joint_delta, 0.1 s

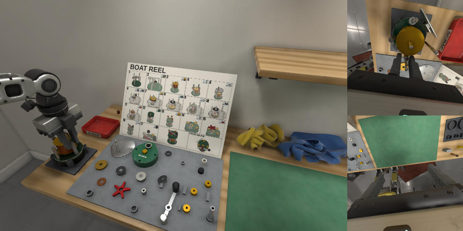R joints 132 64 -98 100 -66 115 -140, 370 -330 362, 0 0 -100, 0 -100 0, 110. L joints 101 72 -112 90 94 -78 98, 435 431 91, -1 0 -100, 99 -17 0, 19. Torso joints 417. Base. Head 13 36. Camera 126 20 481, 79 18 -58, 23 -97 0

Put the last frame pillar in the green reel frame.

L528506522507506453502500 B500500500
